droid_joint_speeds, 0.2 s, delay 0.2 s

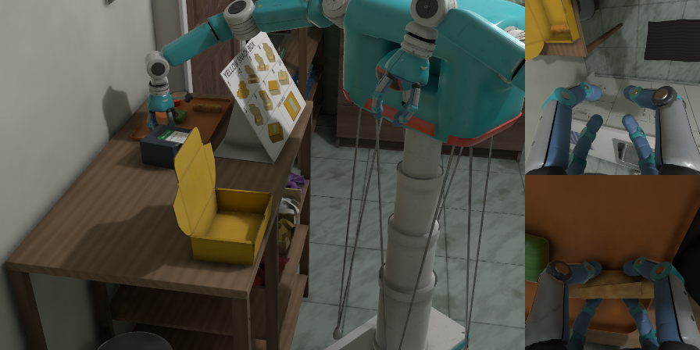R joints 36 73 -60 46 100 -64 -30, 384 -697 21, 0 0 -100, 100 10 0, 37, tips 0 -25 122, 25 0 122, 0 25 122, -25 0 122. L joints 80 64 -41 125 -86 100 -111, 399 200 392, 33 -12 -94, -93 15 -34, 38, tips 0 26 123, 26 0 123, 0 -25 123, -26 0 123. Torso joints 564. Base. Camera 1333 959 953, -54 -67 -51, -77 64 -2

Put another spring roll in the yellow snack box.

[0.06, 0.43, 0.08, 0.58, -0.02, -0.21, 0.28, 0.82, 0.000, 0.000, 0.000, 0.000, 0.000, 0.000, 0.000, 0.000, 0.000, 0.000, 0.000, 0.000, 0.00, 0.01, 0.00, 0.01, 0.00, 0.00, 0.00, 0.70, 0.000, 0.000, 0.000, 0.000, 0.000, 0.000, 0.000, 0.000, 0.000, 0.000, 0.000, 0.000, 0.000, 0.000, 0.000, 0.00]
